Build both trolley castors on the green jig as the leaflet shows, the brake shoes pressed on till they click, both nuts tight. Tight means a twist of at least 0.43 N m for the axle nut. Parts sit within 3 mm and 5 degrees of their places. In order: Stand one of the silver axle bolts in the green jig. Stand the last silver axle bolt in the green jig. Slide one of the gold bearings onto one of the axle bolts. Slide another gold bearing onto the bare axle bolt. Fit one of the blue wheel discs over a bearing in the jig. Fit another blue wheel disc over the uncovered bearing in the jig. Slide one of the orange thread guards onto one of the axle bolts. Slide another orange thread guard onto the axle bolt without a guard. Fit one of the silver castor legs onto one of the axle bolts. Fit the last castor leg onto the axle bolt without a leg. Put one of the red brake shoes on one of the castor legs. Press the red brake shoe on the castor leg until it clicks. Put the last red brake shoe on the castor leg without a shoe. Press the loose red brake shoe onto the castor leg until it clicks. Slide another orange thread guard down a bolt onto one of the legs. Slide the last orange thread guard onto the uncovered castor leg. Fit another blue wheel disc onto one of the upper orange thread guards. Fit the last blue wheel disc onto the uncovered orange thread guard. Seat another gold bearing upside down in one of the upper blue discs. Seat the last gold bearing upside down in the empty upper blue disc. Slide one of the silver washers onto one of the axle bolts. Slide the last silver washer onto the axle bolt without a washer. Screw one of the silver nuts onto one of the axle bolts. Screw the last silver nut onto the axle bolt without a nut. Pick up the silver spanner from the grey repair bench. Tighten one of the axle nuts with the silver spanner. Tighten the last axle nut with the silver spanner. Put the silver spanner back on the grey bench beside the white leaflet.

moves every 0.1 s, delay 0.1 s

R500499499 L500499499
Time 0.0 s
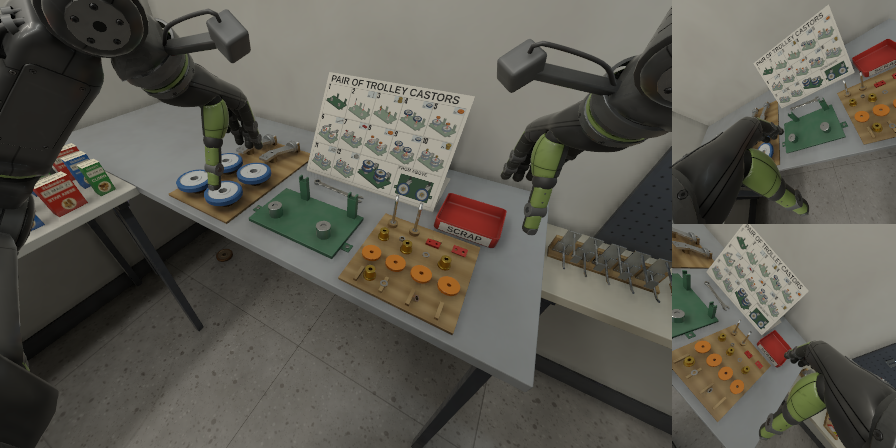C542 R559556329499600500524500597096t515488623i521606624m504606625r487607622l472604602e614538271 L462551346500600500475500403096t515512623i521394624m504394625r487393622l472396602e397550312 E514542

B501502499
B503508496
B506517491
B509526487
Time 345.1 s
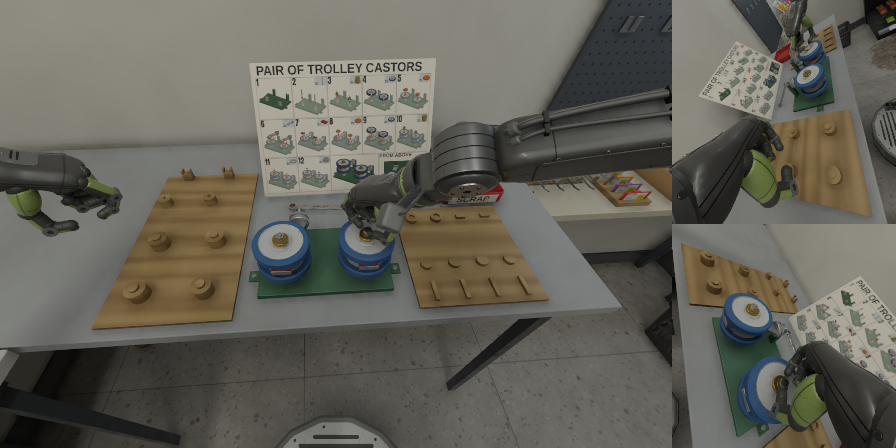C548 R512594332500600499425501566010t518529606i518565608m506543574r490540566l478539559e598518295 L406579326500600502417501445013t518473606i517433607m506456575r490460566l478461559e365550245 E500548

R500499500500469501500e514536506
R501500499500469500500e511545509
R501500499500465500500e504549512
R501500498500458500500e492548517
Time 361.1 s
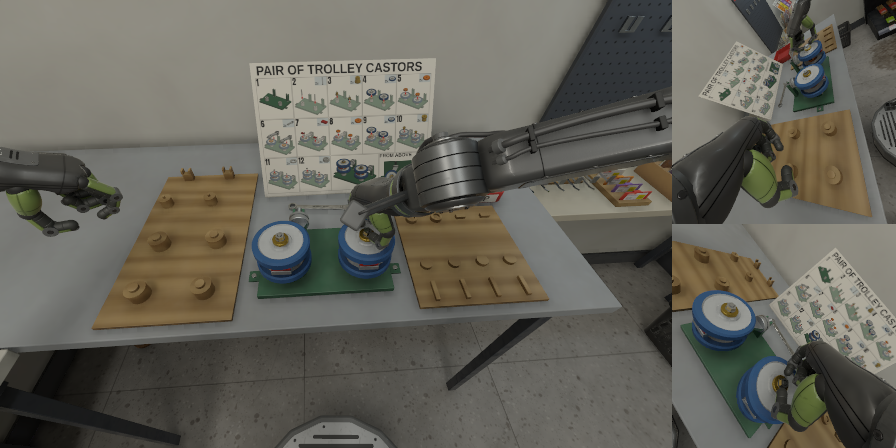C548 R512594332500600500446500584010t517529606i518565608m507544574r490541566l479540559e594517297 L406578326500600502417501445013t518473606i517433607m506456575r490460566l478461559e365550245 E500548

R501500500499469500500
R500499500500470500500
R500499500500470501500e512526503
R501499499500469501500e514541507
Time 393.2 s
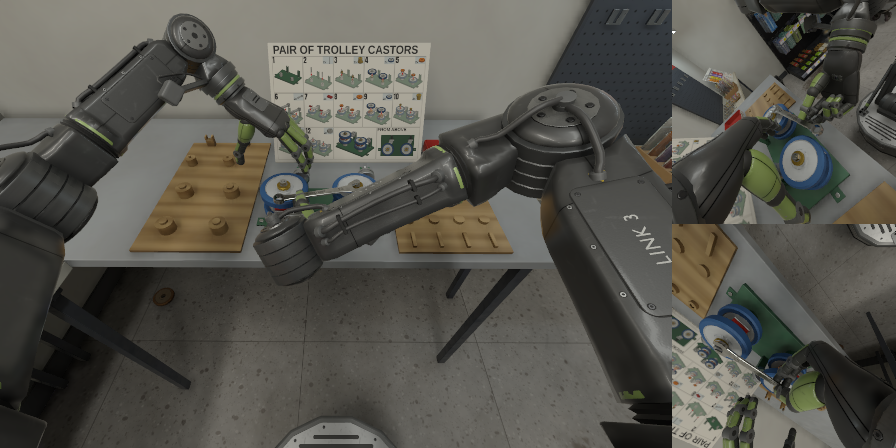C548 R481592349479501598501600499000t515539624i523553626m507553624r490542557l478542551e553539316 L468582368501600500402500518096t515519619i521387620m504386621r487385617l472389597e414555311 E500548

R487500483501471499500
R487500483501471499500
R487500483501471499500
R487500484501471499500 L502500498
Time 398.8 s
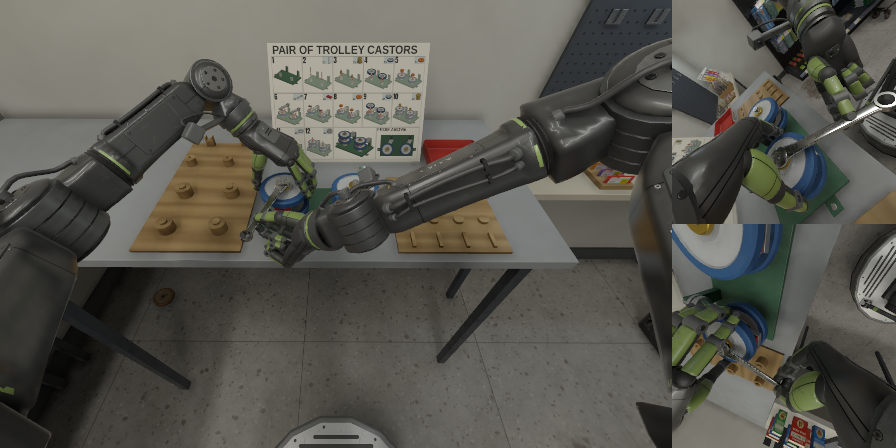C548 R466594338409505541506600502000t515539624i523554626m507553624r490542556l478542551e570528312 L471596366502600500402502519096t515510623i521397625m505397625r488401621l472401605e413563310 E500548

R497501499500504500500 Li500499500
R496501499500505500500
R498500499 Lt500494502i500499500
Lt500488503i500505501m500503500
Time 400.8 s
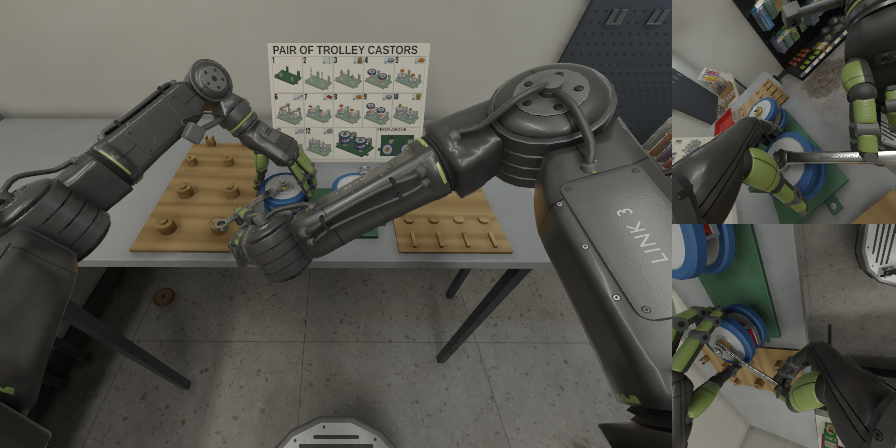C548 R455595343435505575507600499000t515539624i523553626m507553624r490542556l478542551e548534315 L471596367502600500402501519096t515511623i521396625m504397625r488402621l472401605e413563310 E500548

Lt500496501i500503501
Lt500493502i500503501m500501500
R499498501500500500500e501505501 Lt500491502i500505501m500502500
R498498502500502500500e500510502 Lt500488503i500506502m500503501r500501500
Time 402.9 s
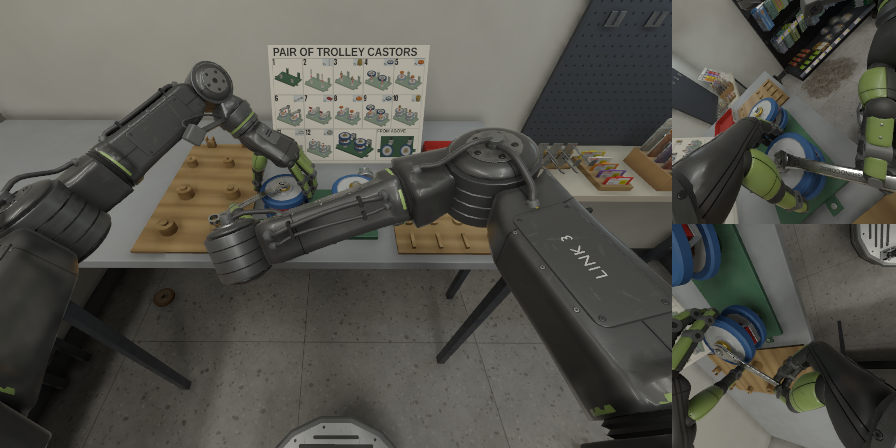C548 R451595347451506587507600497000t515539623i523554626m506553625r490543556l478542551e541550316 L471597367502600500402502519096t515510623i521397625m504396625r487401621l472401605e413563310 E500548

Re500508500
Lt500498501r500497500l500498499
Ll500499500
hold
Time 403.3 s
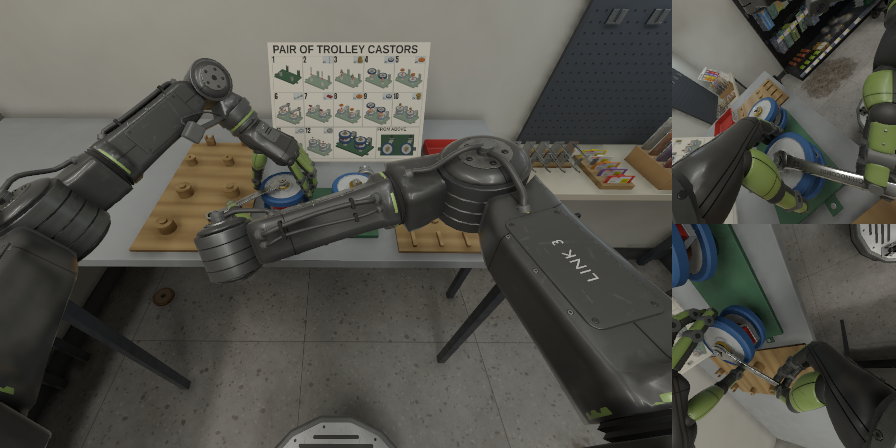C548 R451594347453505588507600497000t515539623i523554626m506553625r490543556l478542551e539552316 L471596367502600500402501519096t515510623i521397625m504397625r487398621l472399604e413563311 E500548

Rt501518493i498488495m500492496 Lt500497501
hold
Lt500497501
R500498503e501505500
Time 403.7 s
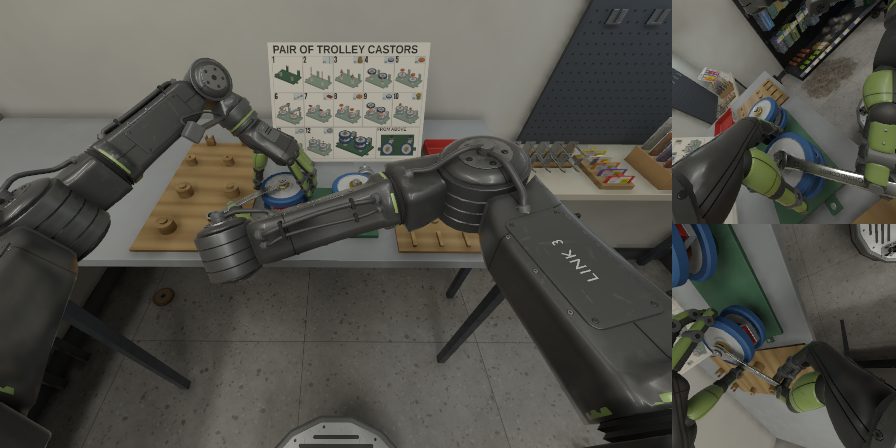C548 R451595347453505588507600497000t515539623i524553626m507553625r490543556l478542551e539552316 L471596367501600500402501519096t515510624i521397625m504397625r487397621l472398604e413563311 E500548

R498498504500502500500e497509499 Lt500496501i500501501
R497498505500504500500e493510498
R497499505501504500500e492508498 Li500502501
Re497508499
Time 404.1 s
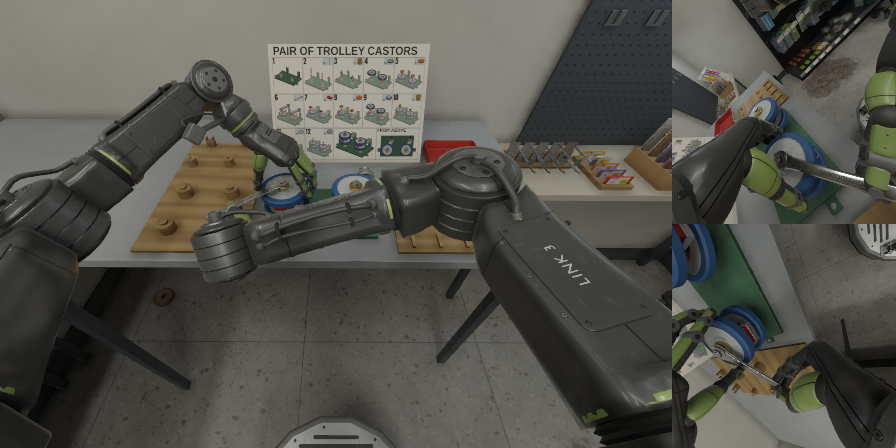C548 R450595348456506590507600497000t515539623i524553626m507553625r490543556l478542551e538556316 L471597367501600500402501519096t515510624i521397625m504397625r487397621l472398604e413563311 E500548

R499498504501501500500e499510499 Lt500496501
Re499508499
Lt500496501
hold
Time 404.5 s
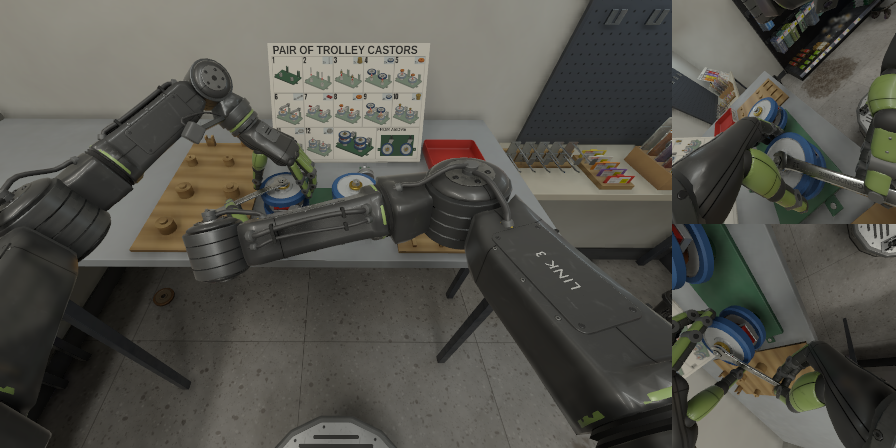C548 R449595348458506591507600497000t515539623i524553626m507553625r490543556l478542551e537559315 L471596367501600500402501519096t515509624i521397625m504397625r487397621l472398604e413563311 E500548

L501499499
Li500502501
R501498502501498500500 Lt500495501
R504498500501495500500e513505502
R507498497500490500500e523509503
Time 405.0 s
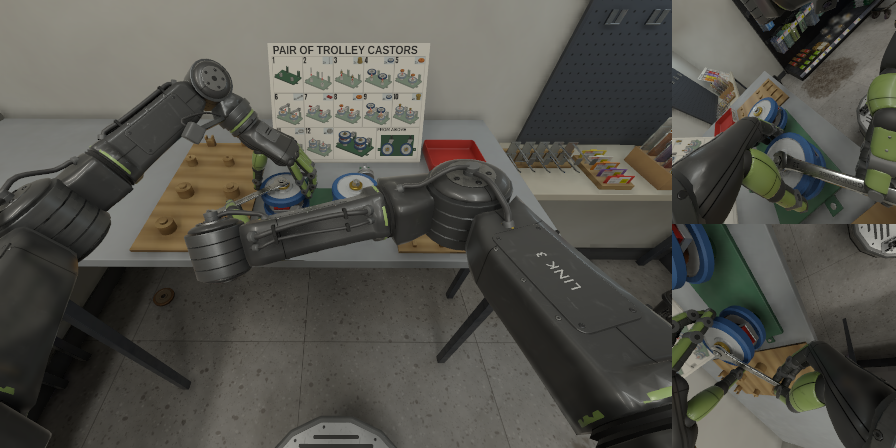C548 R450595348457505590507600497000t515539623i524553626m507553625r490543556l478542551e537559315 L471596367502600500402502519096t515509624i521397625m504397625r487397621l472398604e413563311 E500548

R511498494500486500500e530509503 Lt501495501
R513498493501486500500e532504503
R511498493501488500500e526500502
R506497492501492500500 Lt500496500
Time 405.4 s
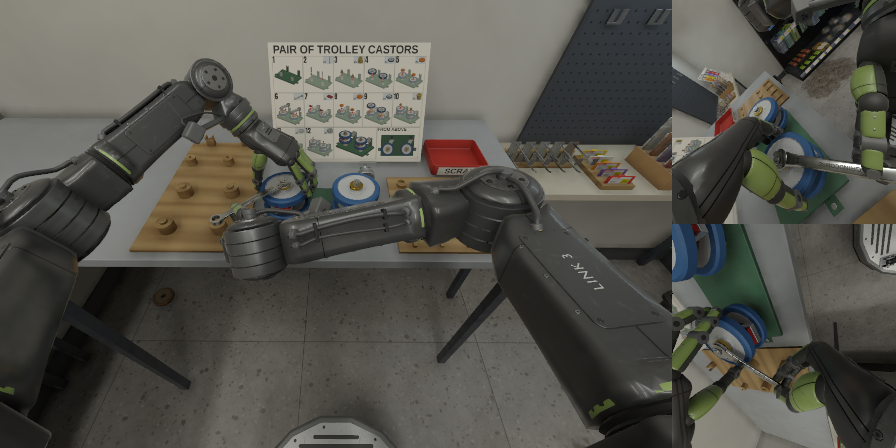C548 R453594345441505581507600498000t515539623i524553626m507553625r490543556l478542551e548562316 L471596366502600500402502519096t515509624i521397625m504397625r487397621l472398604e413563310 E500548

R501495491
R497494490
R496494488 Li499503500
R497495490
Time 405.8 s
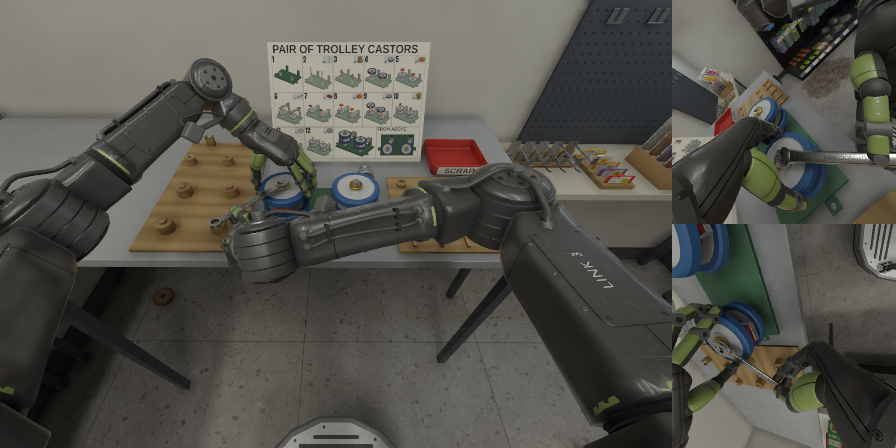C548 R453593341437505578507600499000t516539623i524553626m507553625r490543556l478542551e551561316 L471596366501600500402501519096t516508623i522397625m504397625r487397621l472398604e413563310 E500548

R499497495 Lt499497501
Rt502518493m498491495
Lt499496501i499503500
Lt499495501i499502500
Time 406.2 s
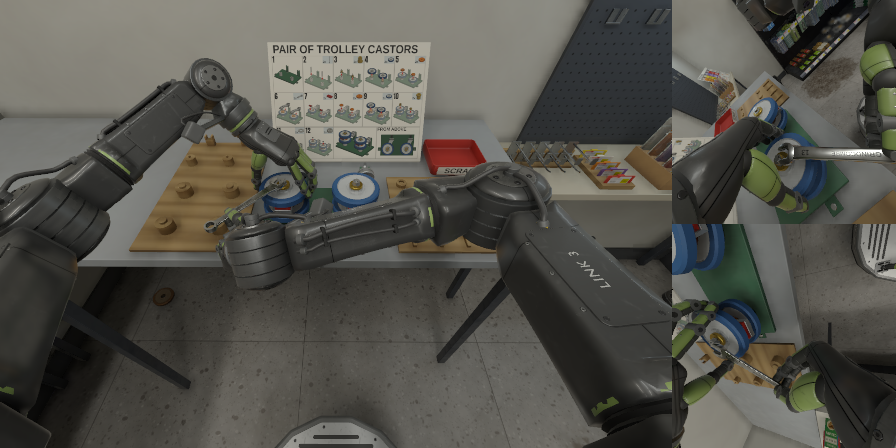C548 R452592340437505578507600499000t515539623i524553626m506553625r490543556l478542551e549561316 L471596366502600500402502519096t516510623i521398625m504397625r487397621l472398604e413563310 E500548

Rm500493496 Li499502500
Li500501499
Lt499495501i500500499
Li500499499
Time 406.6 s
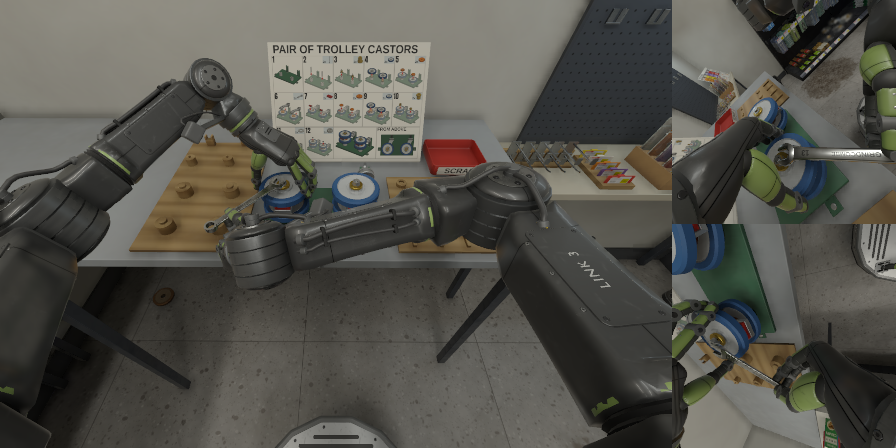C548 R452592340437505578507600499000t515539623i524553626m506553625r490543556l478542551e550561316 L471596366502600500402502519096t515509623i521398625m504397625r487397621l472398604e413563310 E500548

Li500498498
Lt499495501i500497498
Lt499497500i500495497m500498500r500498500l500498499
Lt499506498i500485491m500489496r500489496l501493496
Lt500506498i500481488r500489496
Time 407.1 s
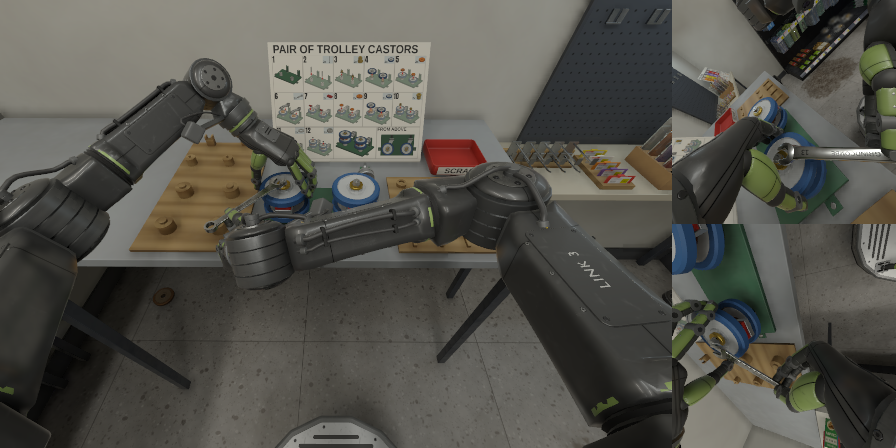C548 R452592340437505578507600499000t515539623i524553626m506553625r490543556l478542551e550561316 L471596366502600500402501519096t515508623i521395624m504396625r487396621l472397603e413563310 E500548

Lt500507498i500490493
Lt501506498i500501501l499496497
Lt501505498i500506505
hold
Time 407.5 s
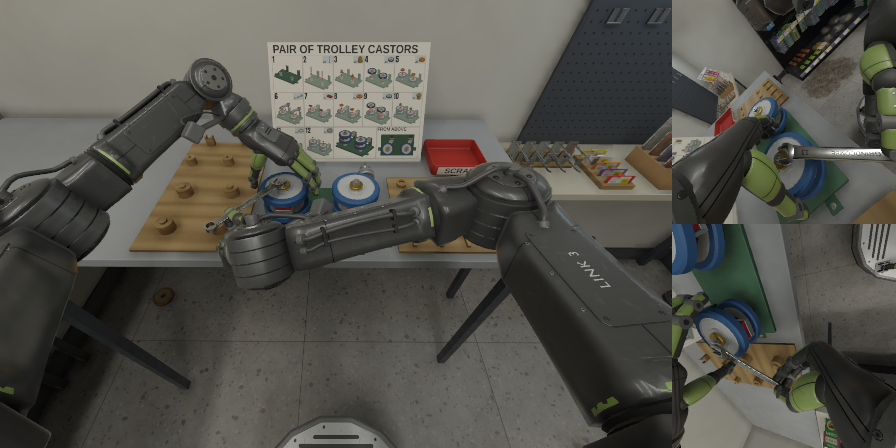C548 R452592340437505578507600499000t515539623i524553626m506553625r490543556l478542551e550561316 L471596366501600500402501519096t515517620i521383618m504386621r487386618l473393600e413563310 E500548

hold
R507496498500498500500 L501488499i500502500
R515494497500497500500 L501476499i500501500
R530496496501494501500 L504469498e504481505
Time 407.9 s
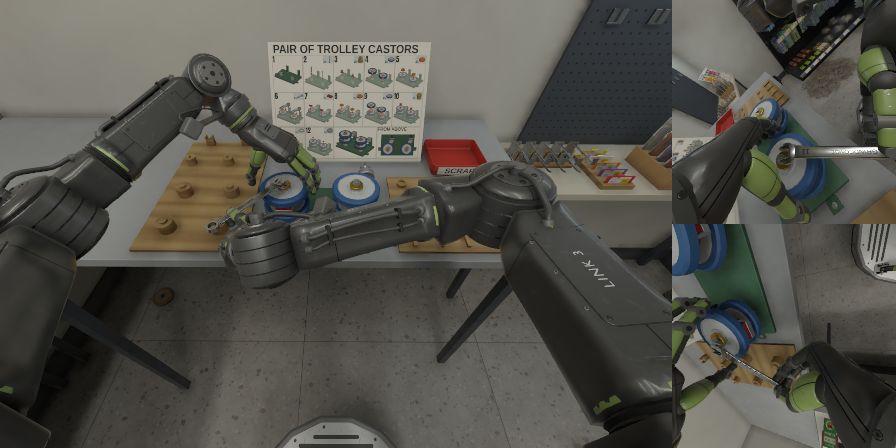C548 R454591339436505577507600499000t515539623i524553626m506553625r490543556l478542551e551561316 L471593366502600500402502519096t515519619i521387620m504386621r487386618l473393600e413562310 E500548

R542499494501491502500t501517493 L509471498
R549501494501489502500 L527480499
R549502494501489502500 L547492499
R549501494501489501500 L560497499
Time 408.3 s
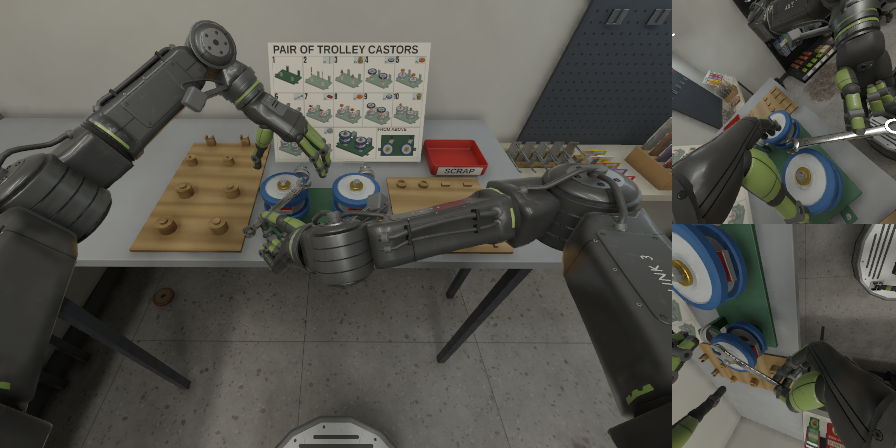C548 R471591337426502567504600501000t515539623i524553626m506553625r490543556l478542551e572560314 L479583366502600500402502519096t515519619i521387620m504386621r487386618l473393600e417556312 E500548

R548501494501489501500 L564498499
R548501494500489502500 L558499499
R545501493500490502500 L545502499e537494505
R535500494501492501500 L525514499
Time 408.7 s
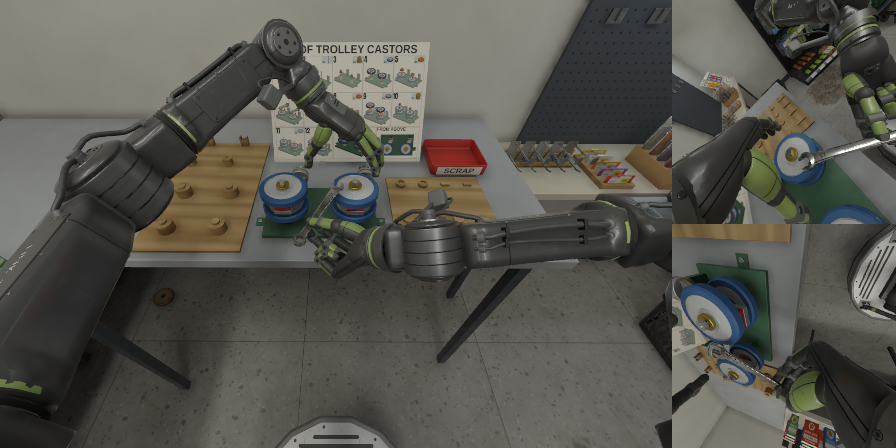C548 R491592334416500555501600502000t515539623i524553626m506553625r490543556l478542551e599557302 L503584366501600499402501519096t515519619i521387620m504386621r487386617l473393600e434554317 E500548

R523500497501494500500 L508527499
R510500499 L498531499
R502499500 L497525499
L499514499
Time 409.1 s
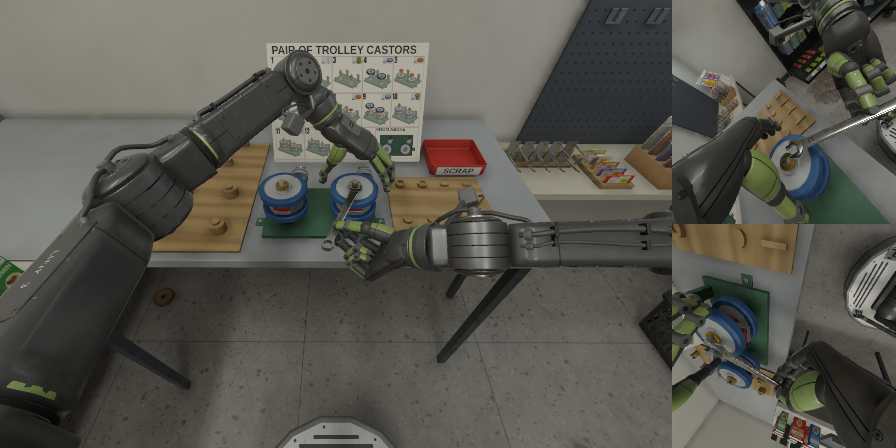C548 R500593333413499549500600503000t515539623i524553626m506553625r490543556l478542551e611553292 L508594367501600500402501519096t515519619i521387620m504386621r487386617l473393600e439558317 E500548

R500499498500500500500
R500499498 L500499498
hold
hold
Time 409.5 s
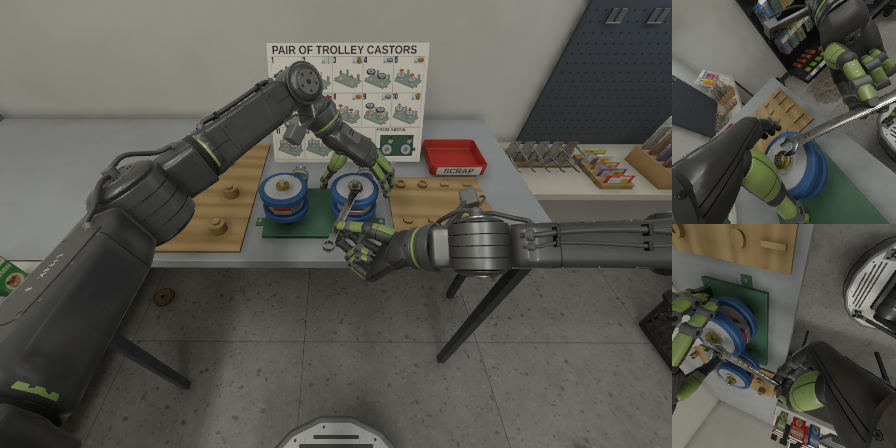C548 R500593332413499549500600503000t515539623i524553626m506553625r490543556l478542551e611553291 L508597367501600500402501519096t515519619i521387620m504386621r487386617l473393600e438561317 E500548

hold
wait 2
R498499499 L497498499
hold
L498499499
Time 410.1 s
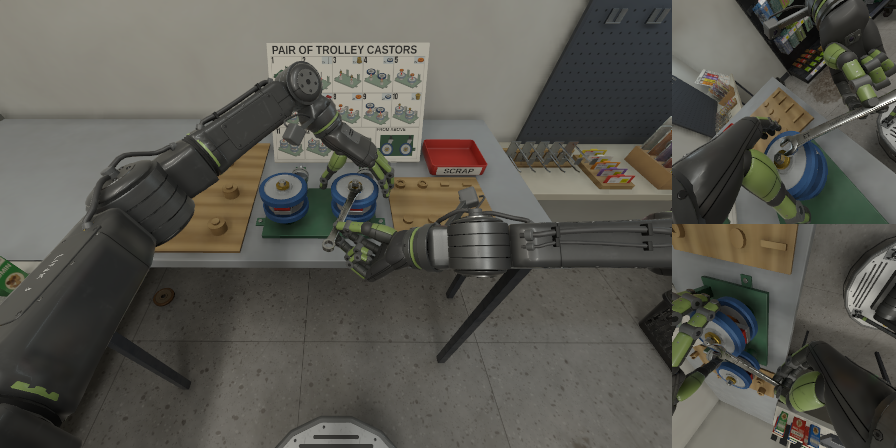C548 R500593333413499549500600503000t515539623i524553626m506553625r490543556l478542551e611553291 L508597367501600500402501519096t515519619i521387620m504386621r487386617l473393600e438561317 E500548

hold
hold
L499497497t500496502i500505503m500505503r500505503l499502501
Rt501517494i496487494m500492496 L499496497t500494503i500510505m500511504r500511504l499505503
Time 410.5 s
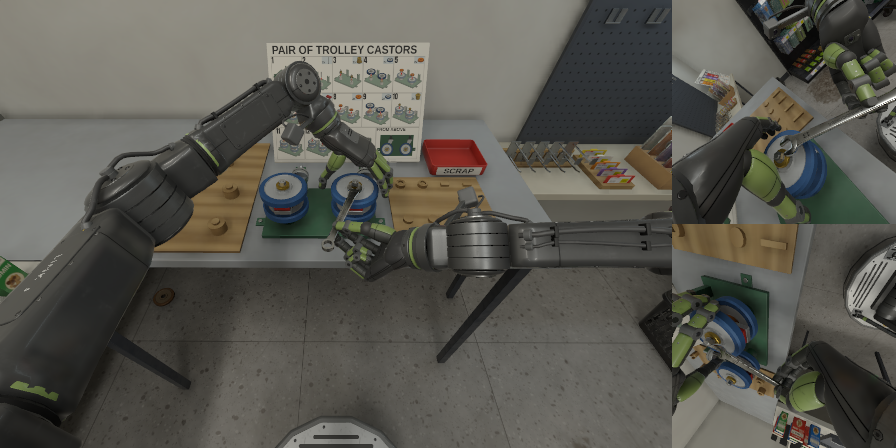C548 R500593333413499549500600503000t515539623i524553626m506553625r490543556l478542551e611553292 L507597367501600500402501519096t515519619i521387620m504386621r487386618l473393600e438561317 E500548

Li500506503m500505503r500505503
L499498498t500496502i500505502m500504501r500504501
Lt500497501m500503500r500503500l500498499
Lt500496501i500502501
